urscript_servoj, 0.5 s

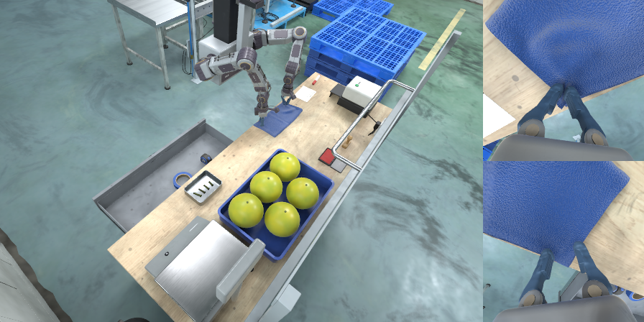R joints 127 -11 32 112 22 -10 -21, 339 -59 934, 11 0 -99, 68 -73 7, 31. L joints 109 39 49 118 56 5 -64, 344 208 920, 10 -1 -99, -73 -68 -7, 3. Torso joints 551. Base. Camera 927 -1122 2069, -34 52 -79, 78 62 7
servoj([2.2111, -0.1905, 0.5605, 1.9534, 0.3885, -0.1713, -0.3621]) # right
rq_move(145) # right
servoj([1.8950, 0.6850, 0.8597, 2.0592, 0.9740, 0.0955, -1.1142]) # left
rq_move(245) # left
set_torso([0.551])
set_base([0.000, 0.000, 0.0000])

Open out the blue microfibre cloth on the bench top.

servoj([2.1655, -0.2028, 0.5382, 1.9414, 0.3821, -0.1354, -0.3661]) # right
servoj([1.8936, 0.6840, 0.8596, 2.0592, 0.9733, 0.0967, -1.1136]) # left
rq_move(239) # left
